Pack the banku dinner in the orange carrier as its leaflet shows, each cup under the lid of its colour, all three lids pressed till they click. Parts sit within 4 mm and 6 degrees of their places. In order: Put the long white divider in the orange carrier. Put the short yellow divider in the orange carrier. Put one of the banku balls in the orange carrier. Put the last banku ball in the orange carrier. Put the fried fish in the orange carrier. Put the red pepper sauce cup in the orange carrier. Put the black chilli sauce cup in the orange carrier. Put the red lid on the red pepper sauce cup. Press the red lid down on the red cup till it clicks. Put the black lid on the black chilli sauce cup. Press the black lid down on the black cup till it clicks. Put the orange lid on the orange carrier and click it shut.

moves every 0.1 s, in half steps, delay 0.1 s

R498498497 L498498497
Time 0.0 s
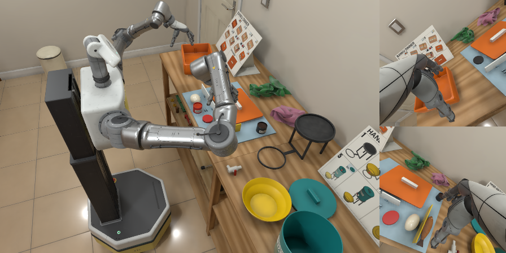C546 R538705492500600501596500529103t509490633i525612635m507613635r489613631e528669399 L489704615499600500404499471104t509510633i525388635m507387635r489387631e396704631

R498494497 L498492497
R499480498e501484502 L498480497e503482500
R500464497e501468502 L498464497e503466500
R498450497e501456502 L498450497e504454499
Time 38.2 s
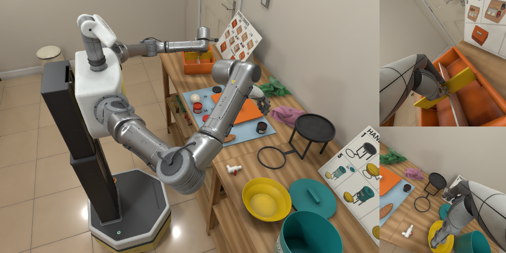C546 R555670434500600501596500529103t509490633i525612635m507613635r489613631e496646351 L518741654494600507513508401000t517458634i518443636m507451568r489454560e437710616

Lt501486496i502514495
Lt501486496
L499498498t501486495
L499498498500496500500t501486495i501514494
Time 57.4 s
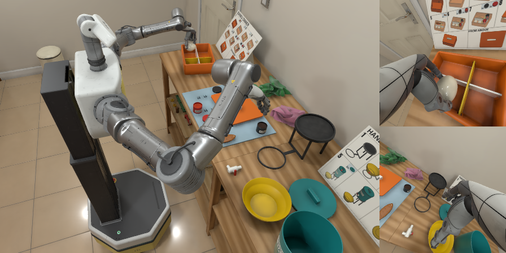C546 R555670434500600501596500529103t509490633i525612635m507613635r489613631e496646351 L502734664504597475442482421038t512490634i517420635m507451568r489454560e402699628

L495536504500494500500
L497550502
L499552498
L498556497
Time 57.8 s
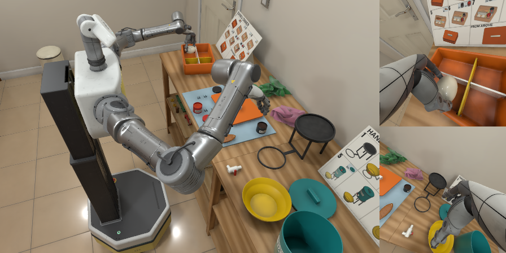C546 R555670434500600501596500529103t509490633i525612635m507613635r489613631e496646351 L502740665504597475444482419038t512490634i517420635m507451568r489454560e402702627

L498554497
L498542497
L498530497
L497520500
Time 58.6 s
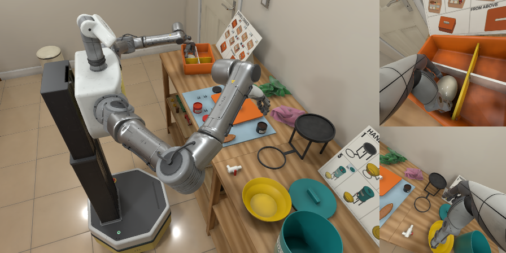C546 R555670434500600501596500529103t509490633i525612635m507613635r489613631e496646351 L502756665504597475444482419038t512490634i517420635m507451568r489454560e402710624

hold
hold
hold
L498496497
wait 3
L500498500t502493500i500507499
L500500500t500501500i500501500
L500500500i500499500
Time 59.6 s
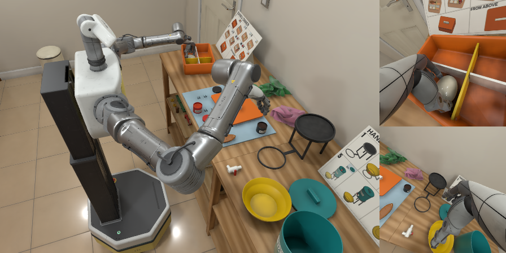C546 R555670434500600501596500529103t509490633i525612635m507613635r489613631e496646351 L502756665504597475444482419038t512490634i517420635m507451568r489454560e402710624

hold
Lt500501500i500499500
L499494498i500499500
L497486500t499503500i500497500
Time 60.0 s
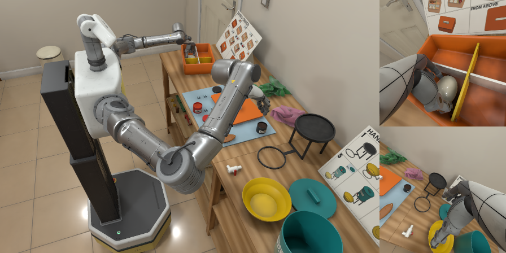C546 R555670434500600501596500529103t509490633i525612635m507613635r489613631e496646351 L502757665504597475444482419041t512492634i517418635m507451568r489454560e402710624

L497474502t500502500
L497458502t500501500
L495446504t500498500i500498500m500501502r500501502
L497432502t501497500i500495500m500501506r500502505
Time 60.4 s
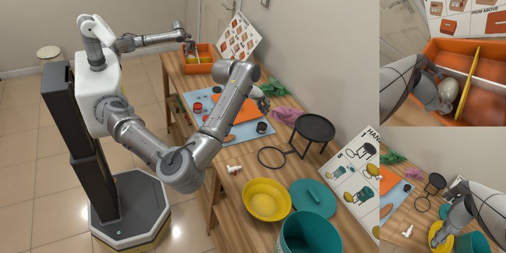C546 R555670434500600501596500529103t509490633i525612635m507613635r489613631e496646351 L502752665504597476444482419044t511494634i517415635m507451568r489454560e402708625

L498426501t501496500i500495500m500502508r500501506
L499438498i500496500m500501508r500501506
L499456498t500498500m500500506r500501506
L500476500
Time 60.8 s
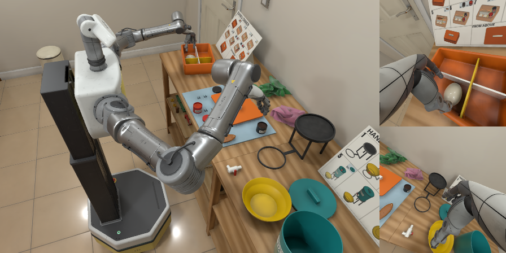C546 R555670434500600501596500529103t509490633i525612635m507613635r489613631e496646351 L502738666504597476444482419042t512490634i517410635m507454576r489456567e402702627

Lt500499500
L497498500m500500501
hold
L498498497502500499500t500502500i500497500
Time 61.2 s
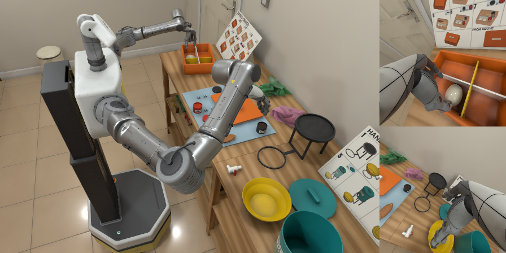C546 R555670434500600501596500529103t509490633i525612635m507613635r489613631e496646351 L502735666504597475444482419042t512490634i517410635m507453579r489456571e403700627

L500498487502502499500t499505500i499495500
L503498478500504500500
L505498473501506502500
L505498468501508502500i500499500
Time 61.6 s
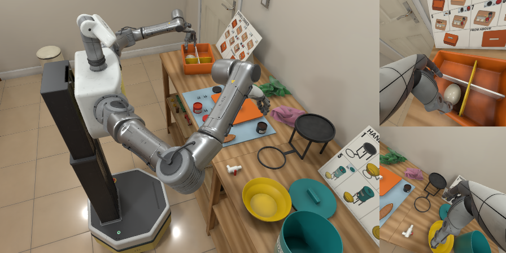C546 R555670434500600501596500529103t509490633i525612635m507613635r489613631e496646351 L503735664504597476443483420048t511493634i516405635m507453580r489456571e402701627

L509498453501512502500
L514498433502516503500
L517496415502522503500
L521496400502526503500
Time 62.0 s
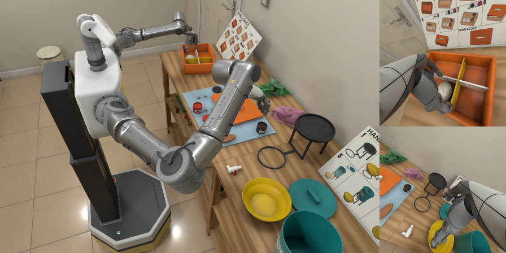C546 R555670434500600501596500529103t509490633i525612635m507613635r489613631e496646351 L505736654500597478436483425049t511494634i516404635m507453580r489456571e402702627

L521498394504528505500
L524498392504528505500
L523498390504528505500
L522496392502528503500
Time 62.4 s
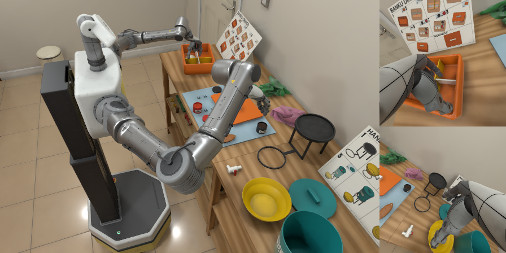C546 R555670434500600501596500529103t509490633i525612635m507613635r489613631e496646351 L509736632493598482423483438049t511494634i516404635m507453580r489456571e406704626

L523496390502528503500
L523494390504528505500
L524494392504528505500
L523496393504528502500
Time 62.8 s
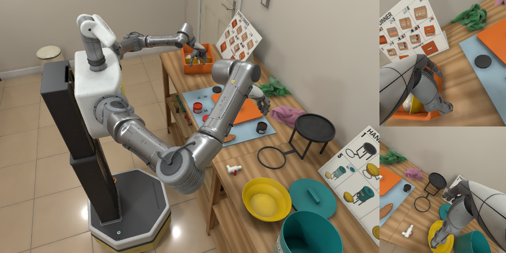C546 R555670434500600501596500529103t509490633i525612635m507613635r489613631e496646351 L514735609487598487413483455049t511494634i516404635m507453580r489456571e415707624

L523498393504528502500
L523500390504528502500
L524500392504528502500
L524500395504526502500
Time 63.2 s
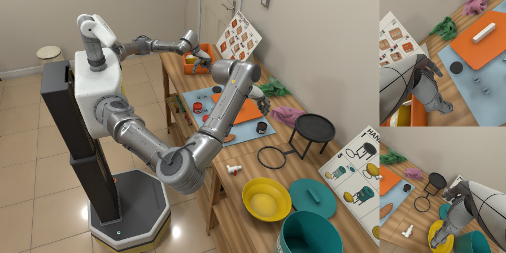C546 R555670434500600501596500529103t509490633i525612635m507613635r489613631e496646351 L519735586483598495405482473049t511494634i516404635m507453580r489456571e428710620

L523498396503526500500
L521498397504528499500
L521498397506528501500
L521498394506528501500
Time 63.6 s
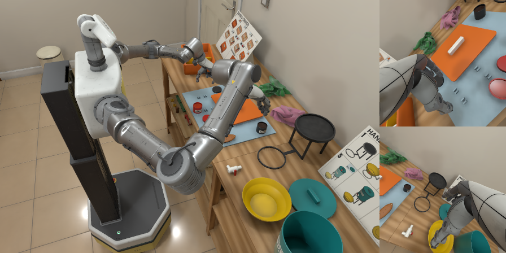C546 R555670434500600501596500529103t509490633i525612635m507613635r489613631e496646351 L524735564482598502402482492049t511494634i516404635m507453580r489456571e443712612

L523496393504528499500
L521494394504526499500
L521494397504526499500
L520496396505528496500
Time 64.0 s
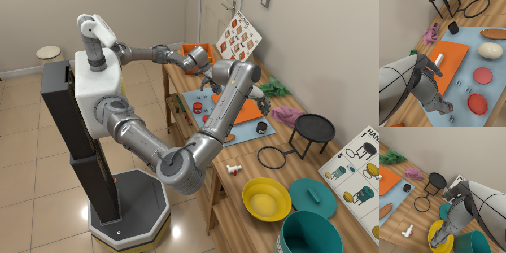C546 R555670434500600501596500529103t509490633i525612635m507613635r489613631e496646351 L530735541483598511402482511049t511494634i516404635m507453580r489456571e459713601

L521498394505528496500
L520498393503528498500
L519500394503526498500e557486433
L517504395505526496500
